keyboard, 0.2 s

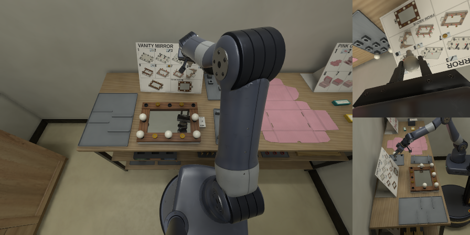R 78 469 660, 11 77 63, -98 0 18, 38. Base. Camera 1515, 0 85 53, 100 0 0

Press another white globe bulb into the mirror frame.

> a52 r1 s28 x37
